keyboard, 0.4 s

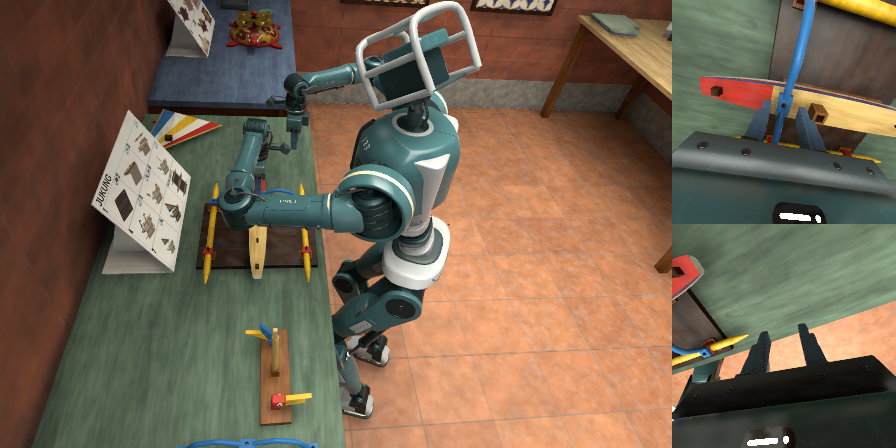R -54 922 1314, 1 100 1, 4 -1 100, 40. L -153 950 1097, 0 100 -1, 10 -1 -99, 36. Base. Camera 1062, 7 70 71, 100 -9 0

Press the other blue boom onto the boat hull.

L> a8 r32 s31 q12 x3
